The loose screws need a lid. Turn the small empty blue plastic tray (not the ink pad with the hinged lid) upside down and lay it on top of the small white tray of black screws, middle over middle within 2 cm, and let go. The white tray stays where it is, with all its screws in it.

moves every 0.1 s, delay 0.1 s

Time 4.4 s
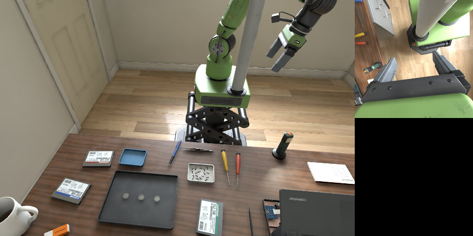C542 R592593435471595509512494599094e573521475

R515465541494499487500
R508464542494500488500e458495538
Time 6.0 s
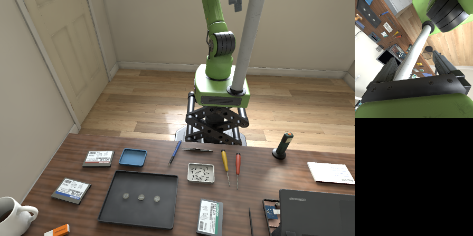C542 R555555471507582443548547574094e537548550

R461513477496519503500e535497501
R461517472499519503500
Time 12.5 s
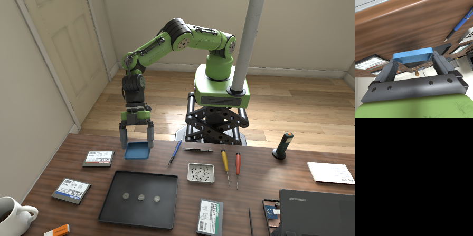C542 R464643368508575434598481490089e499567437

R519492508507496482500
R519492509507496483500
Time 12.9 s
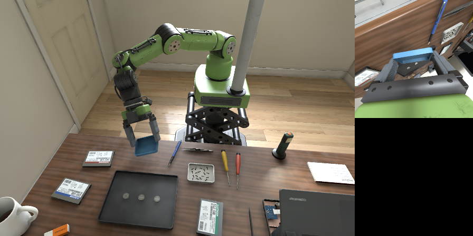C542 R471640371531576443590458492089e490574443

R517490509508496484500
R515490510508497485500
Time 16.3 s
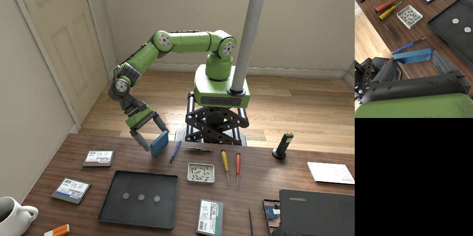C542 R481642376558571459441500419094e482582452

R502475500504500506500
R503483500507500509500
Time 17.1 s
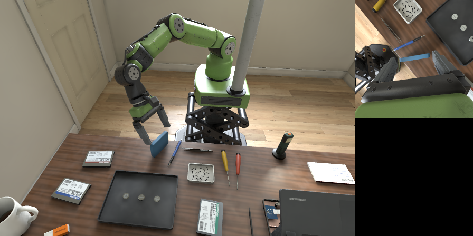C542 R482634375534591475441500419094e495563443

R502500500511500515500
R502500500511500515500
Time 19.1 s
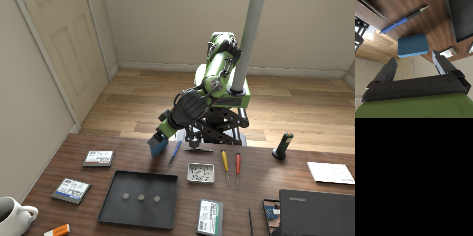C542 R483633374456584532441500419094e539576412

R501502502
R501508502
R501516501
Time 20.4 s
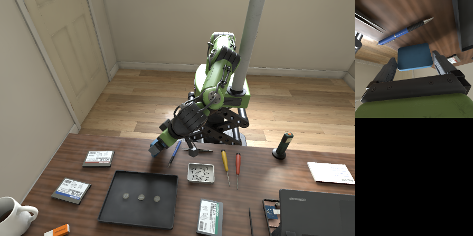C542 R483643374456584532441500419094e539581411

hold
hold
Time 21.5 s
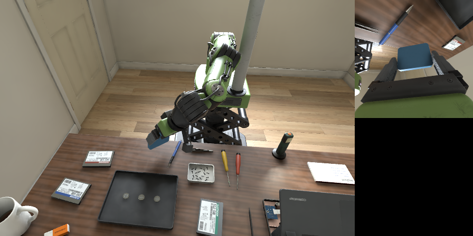C542 R483635374456584532420480443089e539580411

R504499499484523508500
R507498497487508503500
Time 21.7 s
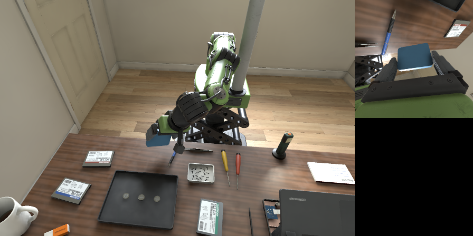C542 R483635374456584532411465470089e539582411

R511497494486500500500
R515496492483499499500
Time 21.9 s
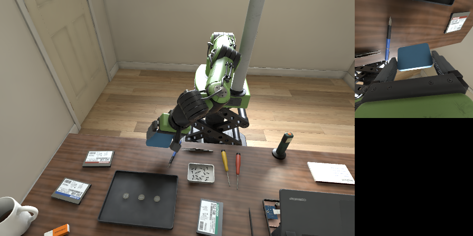C542 R484635373456586527410460481089e540578411

R516497491481499498500
R517497490481499497500
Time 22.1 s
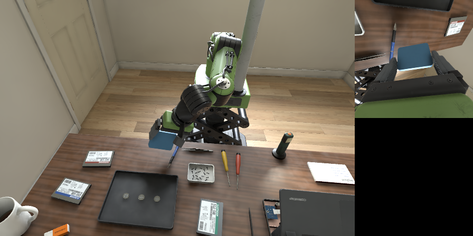C542 R487635371457589516410459486089e539569414

R518498488480499496500
R519499487480498496500
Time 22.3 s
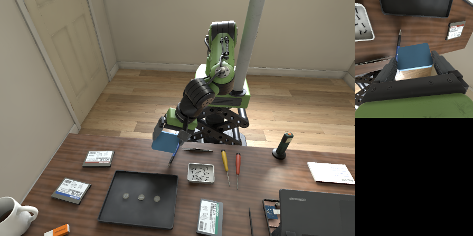C542 R490634369458591504409459491089e535560420

R519500488480498496500
R518501489480499495500
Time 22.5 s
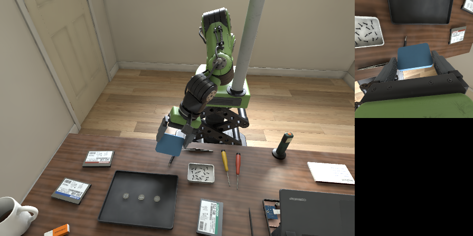C542 R494634366461591490408460496089e530554425

R518502489480499494500
R518502489481499494500
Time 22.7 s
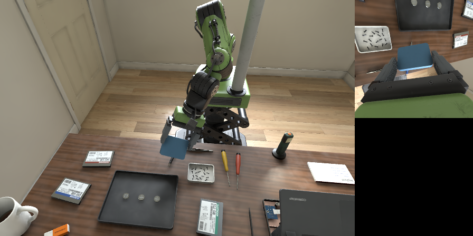C542 R498635364464590477407463501089e526550430

R518503489481499494500
R517504489481498493500
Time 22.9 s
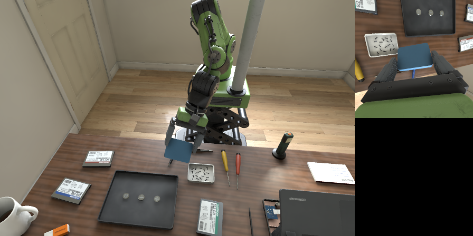C542 R502635361468588464406467505089e522548433

R517505490481498493500
R518506490482498492500
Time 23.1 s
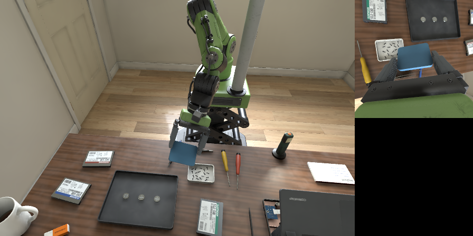C542 R505636359472583452404472508089e519547436

R518506490482498492500
R517507490482498492500
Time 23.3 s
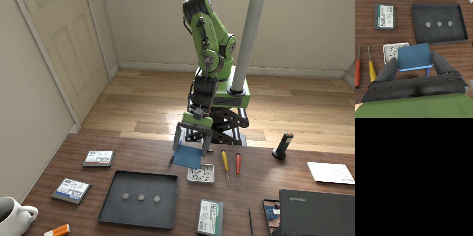C542 R509638357477578441403479510089e516548437

R518509491482497492500
R518509491482497492500
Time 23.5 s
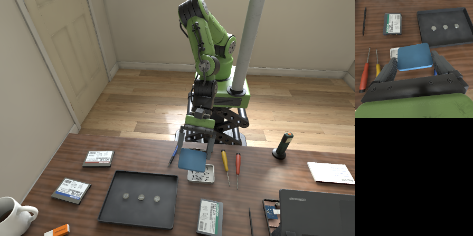C542 R513639354482570431402486511089e512551437

R514507493486498493500
R509505496490499495500
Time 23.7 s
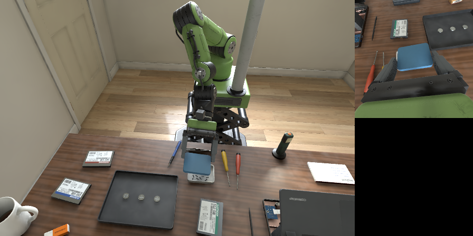C542 R516642352488562422401494510089e508556436

R505502498
R502500500497499499500
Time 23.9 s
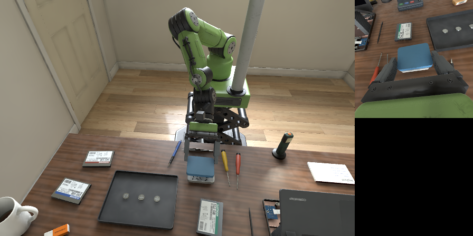C542 R518643351491556418401499510089e505560436

R501499500
hold
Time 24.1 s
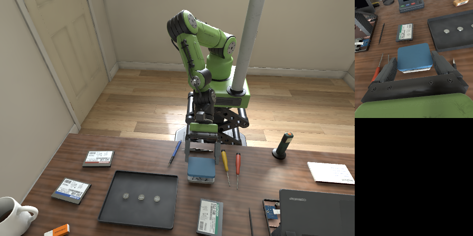C542 R519643351492555417400500510089e503561436

hold
hold
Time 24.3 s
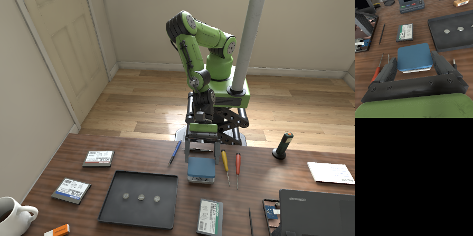C542 R519643351492554416400500509089e503561436

R501502500
R502506500
R502509500
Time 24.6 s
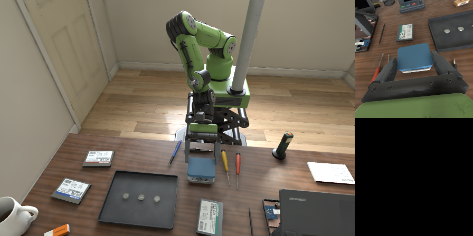C542 R519644351492554416400500509089e503562436

R501509500
R501507500
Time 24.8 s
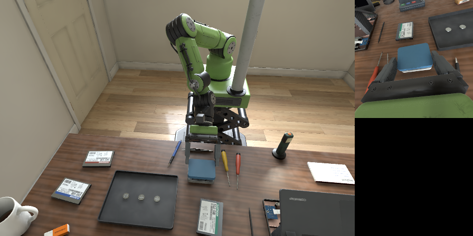C542 R519646350492554416400500509089e503564435

R501504500
hold
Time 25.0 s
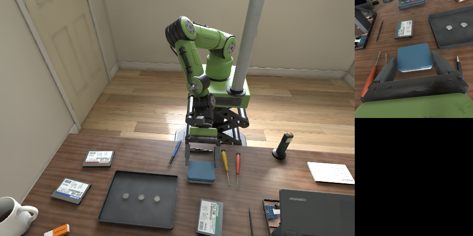C542 R519648350492554417400500509089e502565434

hold
hold
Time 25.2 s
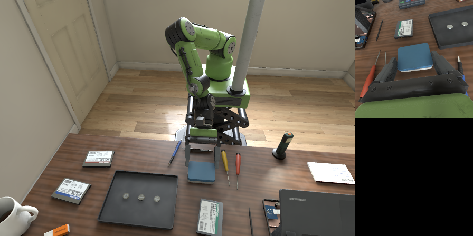C542 R519649350492554416400500509089e502566434

R501498501500500500514
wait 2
R500499501
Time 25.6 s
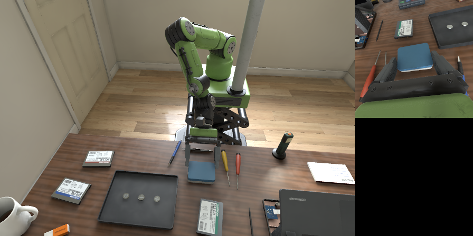C542 R519648350492554416400500509094e502566434

R500497501
R500494502
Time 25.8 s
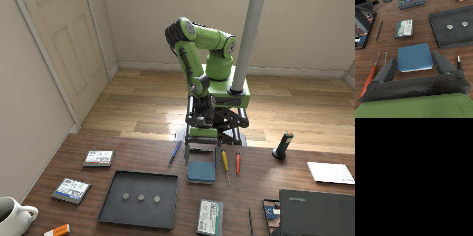C542 R519648350492554416400500509094e502566434

R502488505
R502481509
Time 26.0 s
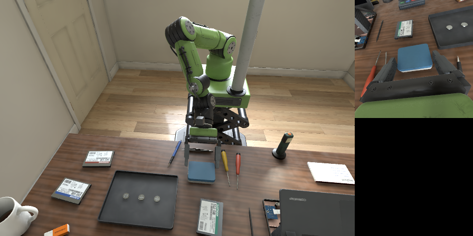C542 R519648350492554416400500509094e502565435

R502473515e509472512
R502467521e511465518
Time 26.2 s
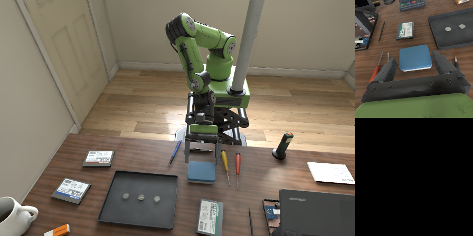C542 R519644352492554416400500509094e503561436

R503464524e511464523
R503466524
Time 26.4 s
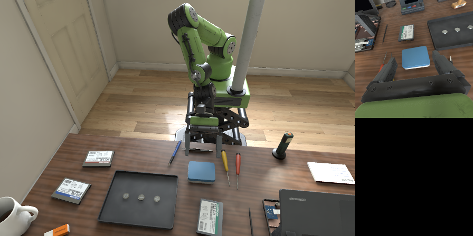C542 R520638356492554416400500509094e505554440

R503472520
R502481513
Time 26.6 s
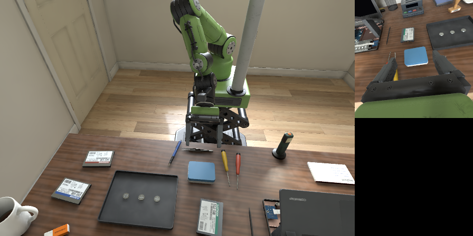C542 R520630361492554416400500509094e507547446

R501489507
R501495504
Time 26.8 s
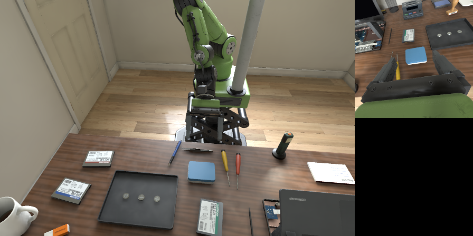C542 R520626364492554416400500509094e509542449

hold
hold
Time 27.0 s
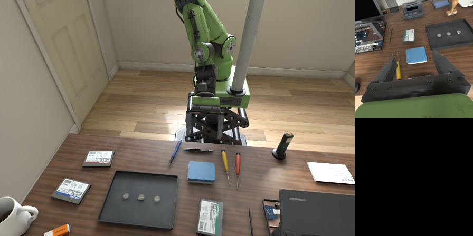C542 R521625365492554417400500509094e510541450

hold
hold
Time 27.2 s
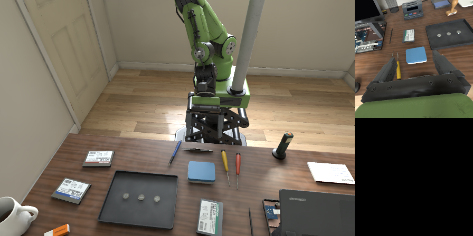C542 R521625365492554416400500509094e510541450

hold
hold
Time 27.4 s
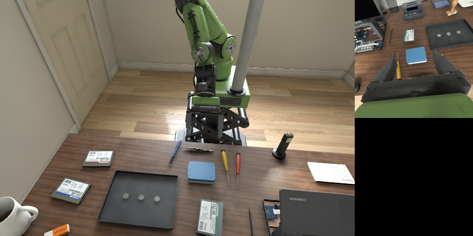C542 R521625365492554416400500509094e510541450

hold
hold
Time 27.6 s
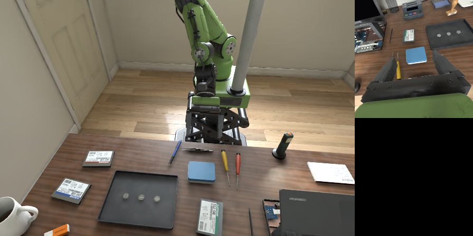C542 R521625365492554416400500509094e510541450

hold
